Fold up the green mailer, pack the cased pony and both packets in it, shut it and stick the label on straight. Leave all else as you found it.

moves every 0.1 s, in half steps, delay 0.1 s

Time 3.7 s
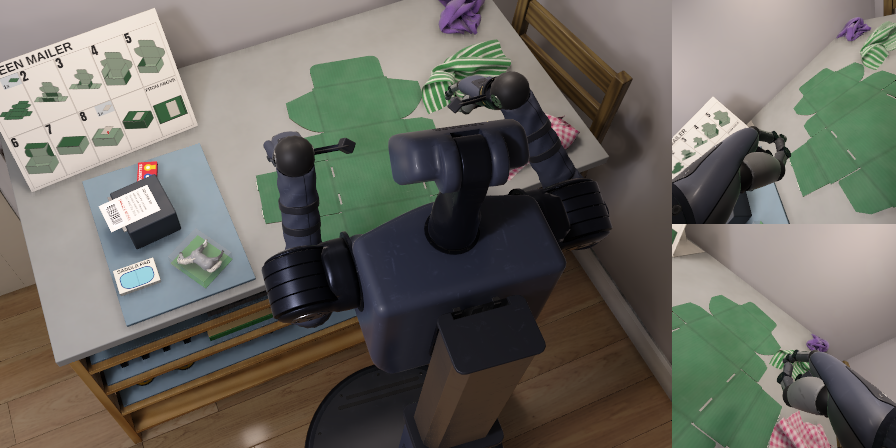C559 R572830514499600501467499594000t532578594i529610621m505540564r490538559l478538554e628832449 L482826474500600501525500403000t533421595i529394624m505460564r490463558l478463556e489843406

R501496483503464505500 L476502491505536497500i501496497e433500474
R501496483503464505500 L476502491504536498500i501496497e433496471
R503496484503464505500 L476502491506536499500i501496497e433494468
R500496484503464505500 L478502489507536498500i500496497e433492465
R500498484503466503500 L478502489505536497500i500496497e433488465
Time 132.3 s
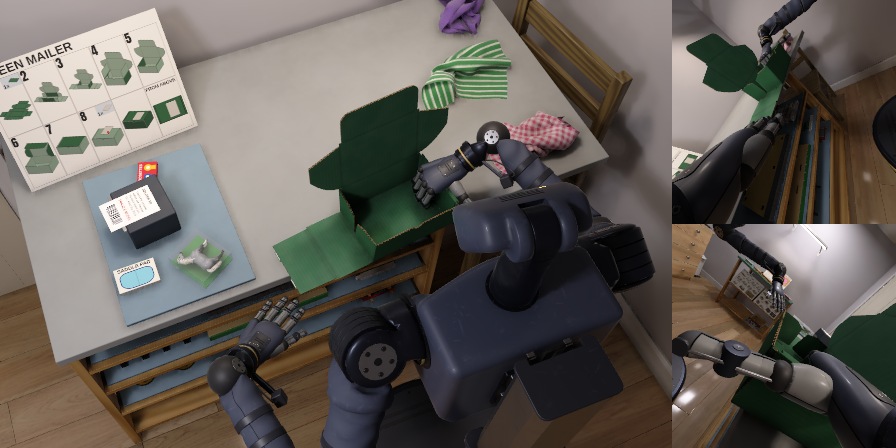C559 R554876484469594486417466455017t622501532i520537610m507528599r493531601l473540596e641851450 L470880397498598522448518417029t555396575i526356597m505347602r482355597l461379588e502846307

Rl504499499 Ll499498498
Rl504499499
Rl504499499 Ll499498497
Rl504499499 Ll500498498
Rl504499499
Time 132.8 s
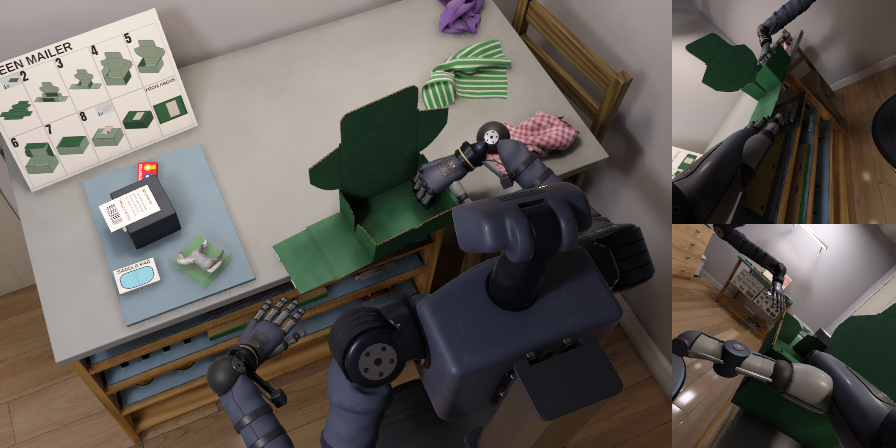C559 R554876484469594486417466455017t622501532i520537610m507528599r493531601l473540596e641851450 L470880398498598521448517417029t555396575i526356597m505347602r482355597l460377585e501846307

Rl504499499 L502498504l500501500
Rl504499499 Ll500501501
Rl504499499 L500500503
Rl504499499
Rl504499499 L500508503
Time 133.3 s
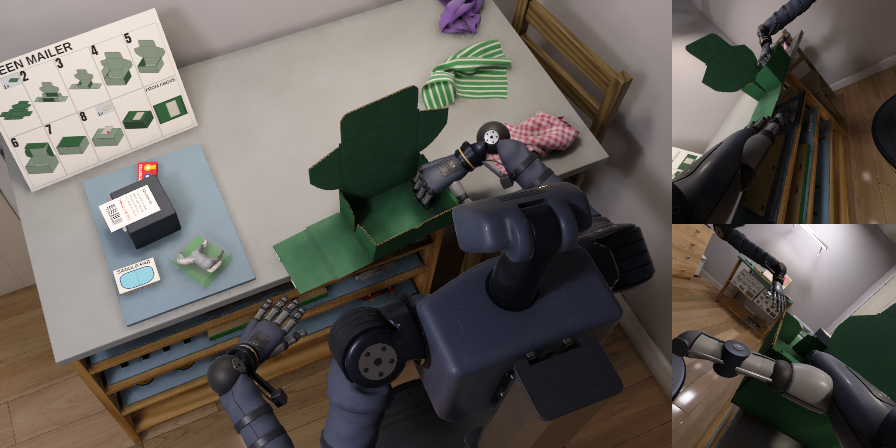C559 R554876484469594486417466455017t622501532i520537610m507528599r493531601l473540596e641851450 L470880398498598521448517417029t555396575i526356597m505347602r482355597l460377585e501846307

Rl504499499 L503530505
Rl504499499 L510550510
Rl504499499 L515556523500498500500
Rl504499499 L521546538e516526528
Rl504499499 L524522556500502500500
